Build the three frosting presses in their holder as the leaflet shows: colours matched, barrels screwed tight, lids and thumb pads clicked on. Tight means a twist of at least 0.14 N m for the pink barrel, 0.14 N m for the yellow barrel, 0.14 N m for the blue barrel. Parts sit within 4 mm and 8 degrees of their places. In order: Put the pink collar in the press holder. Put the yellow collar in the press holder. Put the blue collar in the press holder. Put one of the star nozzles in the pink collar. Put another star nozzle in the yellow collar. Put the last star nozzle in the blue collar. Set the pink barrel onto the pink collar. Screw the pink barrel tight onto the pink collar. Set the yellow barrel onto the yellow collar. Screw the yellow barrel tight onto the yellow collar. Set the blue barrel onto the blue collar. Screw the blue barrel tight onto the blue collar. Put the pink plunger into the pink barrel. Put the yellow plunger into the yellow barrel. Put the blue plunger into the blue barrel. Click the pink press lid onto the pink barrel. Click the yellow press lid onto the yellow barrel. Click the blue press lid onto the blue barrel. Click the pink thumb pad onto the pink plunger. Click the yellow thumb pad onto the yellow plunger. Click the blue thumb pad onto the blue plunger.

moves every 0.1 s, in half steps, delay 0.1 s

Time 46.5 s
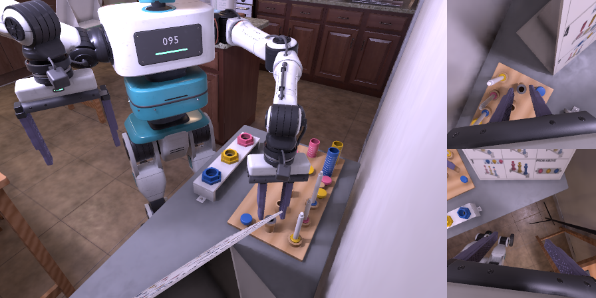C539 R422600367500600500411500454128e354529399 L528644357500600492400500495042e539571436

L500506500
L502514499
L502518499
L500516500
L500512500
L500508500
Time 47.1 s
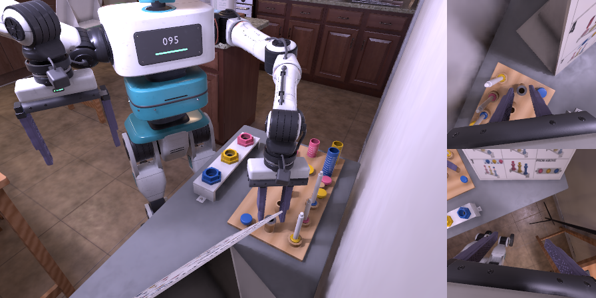C539 R422600367500600500411500454128e354529399 L529647357500600492400500495042e538573436

hold
hold
L500500500500500500460
L500500500500500500460
L500500500500500500460
hold
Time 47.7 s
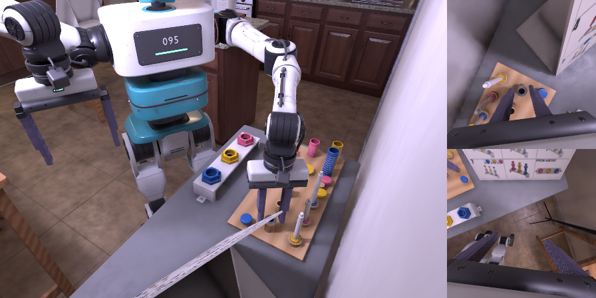C539 R422600367500600500411500454128e354529399 L529648357500600492400500495042e538573436

L500500500500500500471
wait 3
L500484500
L500468500
L500446500
L498432504e506456506
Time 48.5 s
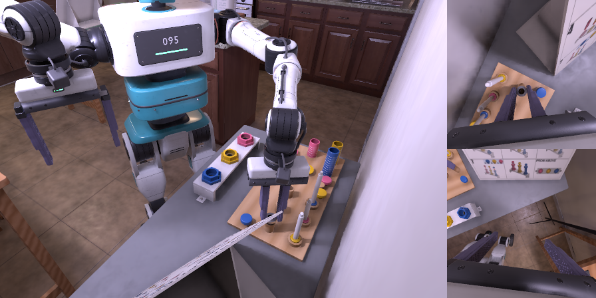C539 R422600367500600500411500454128e354529399 L529645356500600492400500495029e538572436

L484440516e516458511
L468458533
L451476550
L437486563
L432490570
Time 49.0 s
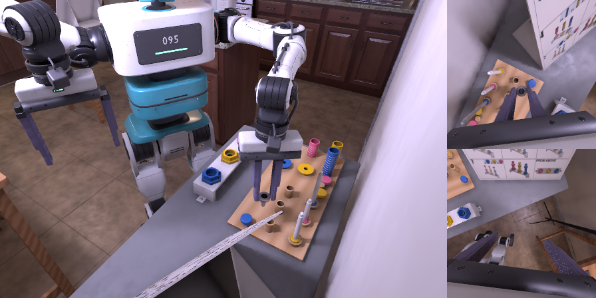C539 R422600367500600500411500454128e354528399 L522631363501600491400500495029e545563440

L431488571e524482521
L430488569e513480513
L430490569e508484509
L432492570e503486505
L435496566
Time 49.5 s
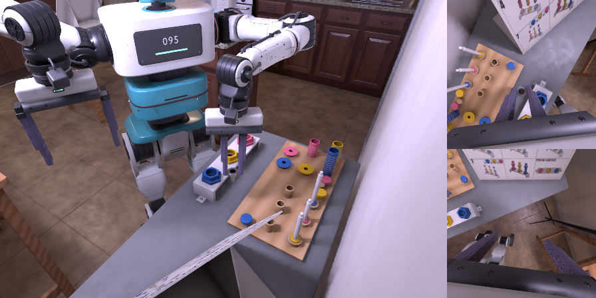C539 R422600367500600500411500454128e354528399 L503628382501600491400500495029e551558446

L445508556
L457516542
L477522523
L491522508
L498514501
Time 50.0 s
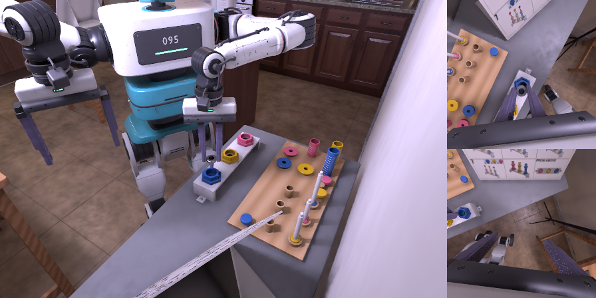C539 R422600367500600500411500454128e354528399 L490630395501600492400500495029e550558445

hold
L500500500
hold
hold
L500510500
L499520498
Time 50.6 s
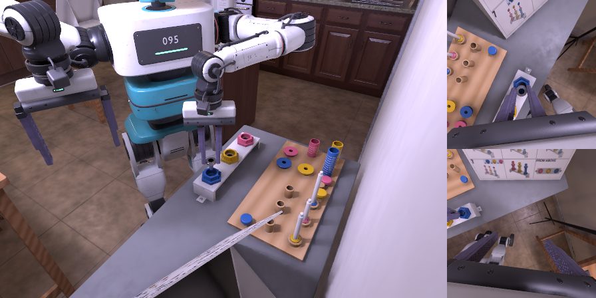C539 R422600367500600500411500454128e354528399 L490632395500600492400500495029e550559445

L499530498
L500534500
L500532500
L500524500
L500514500
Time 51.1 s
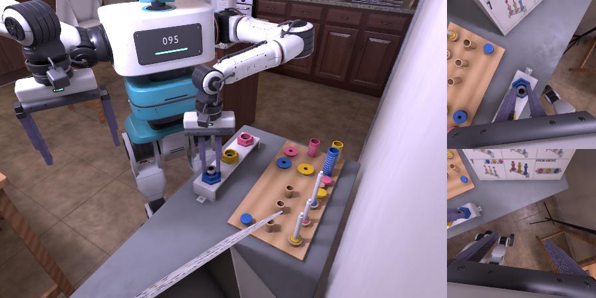C539 R422600367500600500411500454128e354528399 L490640395500600492400500495029e550563444

L500506500
L500502500
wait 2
L500500500500500500515
L500500500500500500510
hold
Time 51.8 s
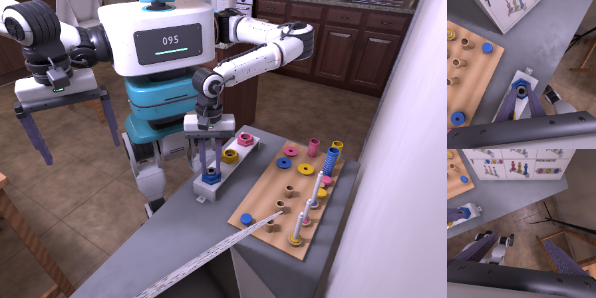C539 R422600367500600500411500454128e354528399 L490642395500600492400500495029e550564444

hold
hold
hold
hold
hold
L503484501500498500500
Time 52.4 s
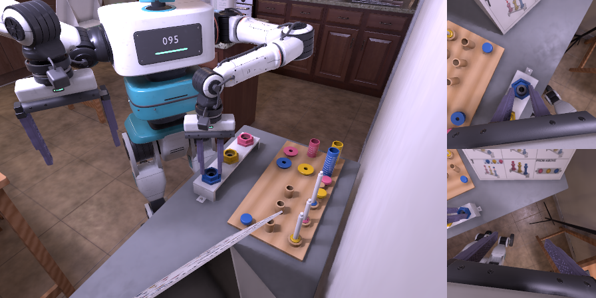C539 R422600367500600500411500454128e354528399 L490642395500600492400500495039e550564444

L512470505500496500506e508478509
L537474515500488500500e527476526
L565486527503480501500
L585494538503472501500
L596500541503468501500
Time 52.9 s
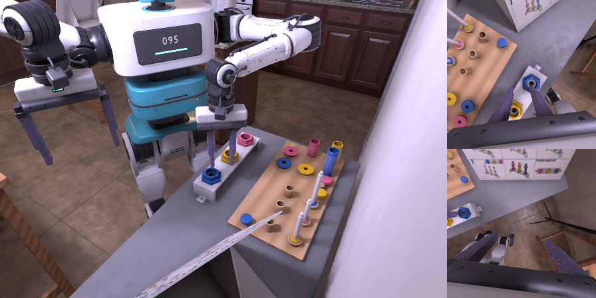C539 R422600367500600500411500454128e354528399 L500637399501600493401500484045e556561450

L600502543503468501500
L600502543504468500500e553500578
L600500543504468500500e543496577
L600500543504468500500e537498578
L600500543503468501500
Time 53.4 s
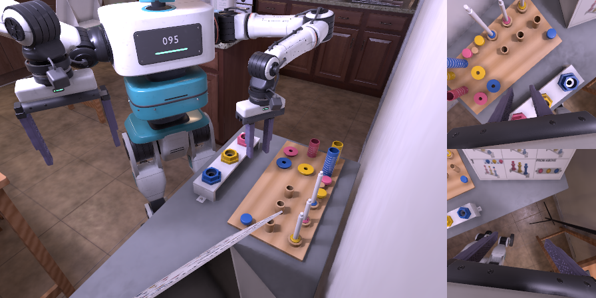C539 R422600367500600500411500454128e354528399 L528637411502600495411500454045e571561471

L602500542503468501500
L602500542503468501500
L600502543503468501500
L600500543503468501500e511504570
L599500542503468501500e507502563
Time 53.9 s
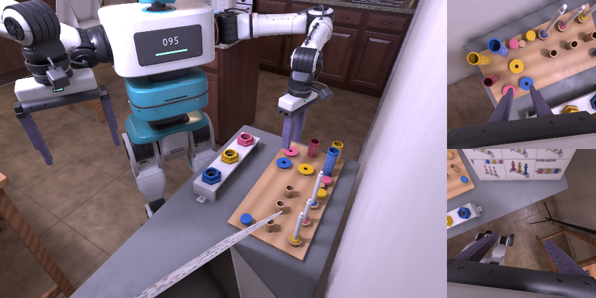C539 R422600367500600500411500454128e354529399 L555637423501600498429499429045e579564493

L589500536503470501500e503502549
L572504532503476501500
L549506520502484499500
L526510513502492499500
L510508506
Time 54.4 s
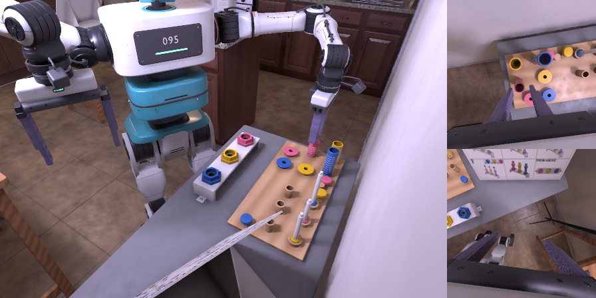C539 R422600367500600500411500454128e354528399 L574638431500600500446500416045e580565506

hold
hold
hold
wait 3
L500512500
L500526500
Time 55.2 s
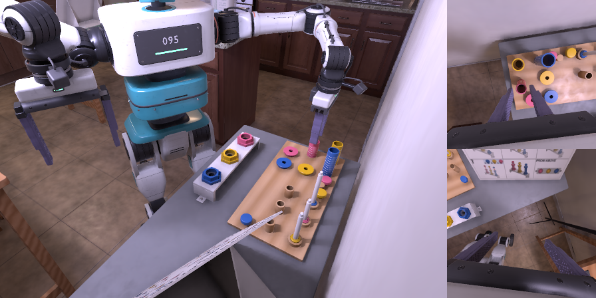C539 R422600367500600500411500454128e354528399 L575639432500600500447500415045e580565506

L500534500
L500534500
L500526500
L500514500
L500506500
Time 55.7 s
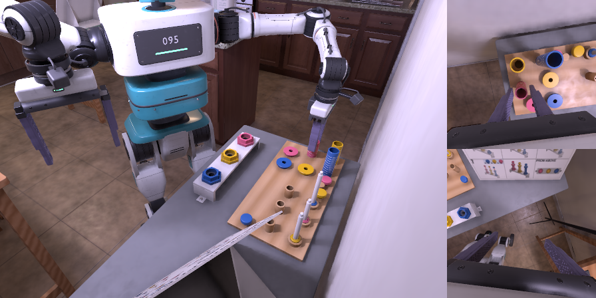C539 R422600367500600500411500454128e354528399 L575647432500600500447501415045e580568506

hold
L500500500
L500498500498500501460
L500498500498500501460
L500500500500500500460
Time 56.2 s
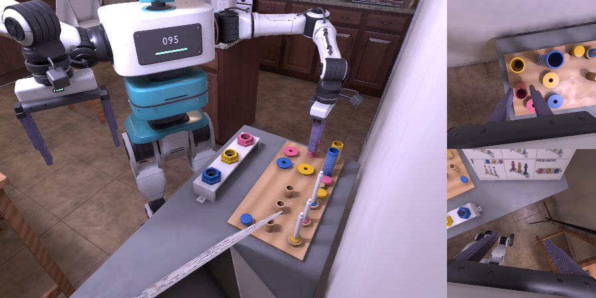C539 R422600367500600500411500454128e354528399 L575647432500600500447500415045e580568506

L500500500500500500461
hold
hold
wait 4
L498488501500498500500
L491474501500496500500
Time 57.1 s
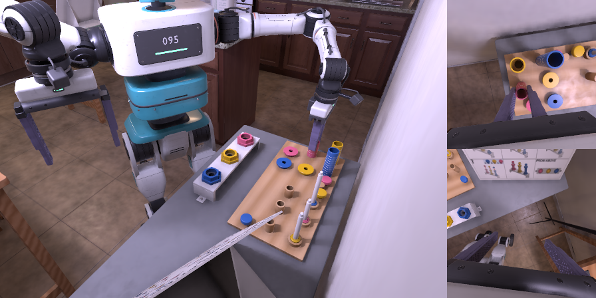C539 R422600367500600500411500454128e354528399 L575647432500600500447500415030e580568506

L470466504500490500500
L444466507502480499500
L423470511502472499500
L410474513501470502500e498482489
L408476513499468503500e498484485
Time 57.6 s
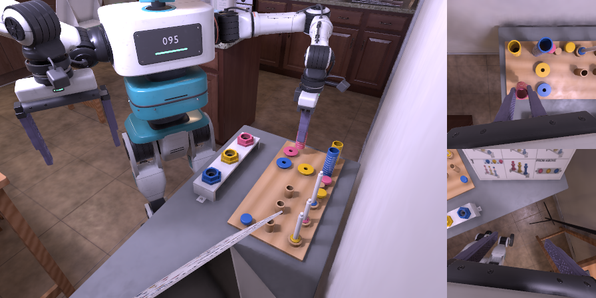C539 R422600367500600500411500454128e354528399 L564639433501600500460500409030e580566507

L406474514499468503500e499488482
L406474514501468502500e498486469
L408476513501468502500e496480463
L407478511501466502500
L408482513502468503500
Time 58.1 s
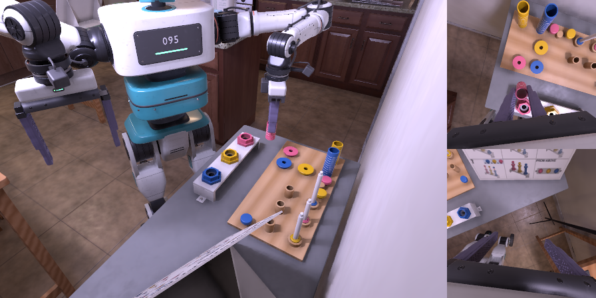C539 R422600367500600500411500454128e354528399 L538632437501600500488500401030e579561500

L419490513501472502500
L435498508499476503500
L456502505499484503500
L477506504501492502500
L492506502
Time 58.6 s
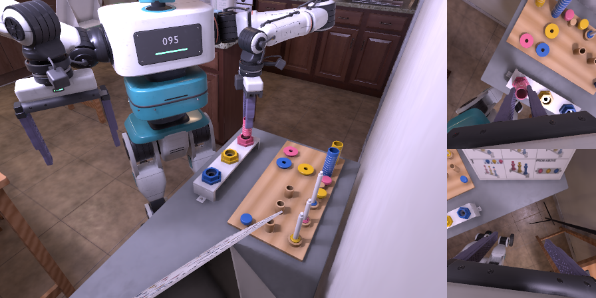C539 R422600367500600500411500454128e354528399 L519630440500600500512500401030e577557487

hold
L500500500
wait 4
L500506500
L502514499
L502516499
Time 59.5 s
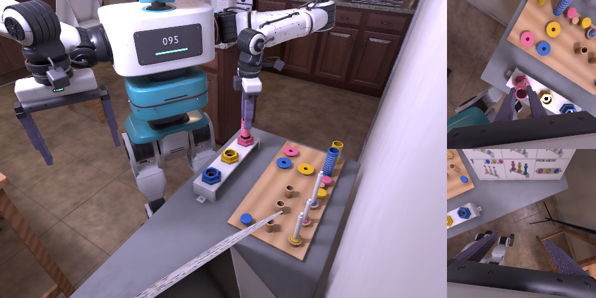C539 R422600367500600500411500454128e354529399 L518631440500600500514500401030e577558486

L500516500
L498512501
L500506500
L500506500498500501500
hold
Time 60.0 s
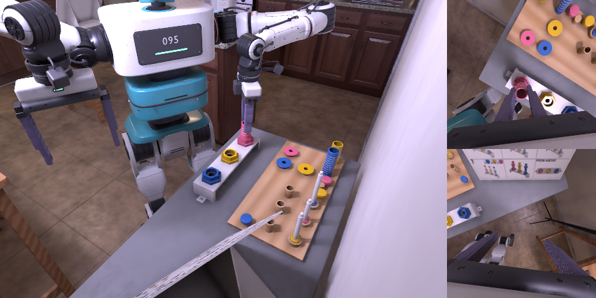C539 R422600367500600500411500454128e354528399 L518634440500600500514500401030e577559486

hold
L500506500500544500500
L500506500500588500500e500502500
L500506500500604500500
L500504500500606500500
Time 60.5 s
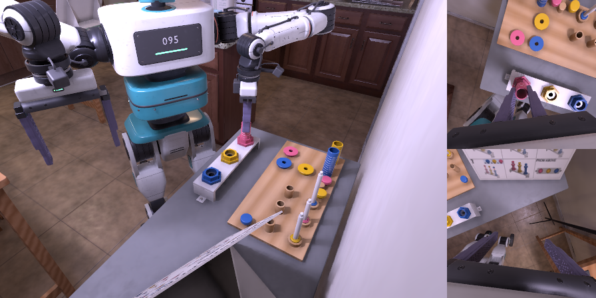C539 R422600367500600500411500454128e354528399 L518634440500600500482500402030e577559486

L500504500500608500500
L500504500500608500500e500502500
L500504500500606500500
L500504500500606500500
L500504500500608500500
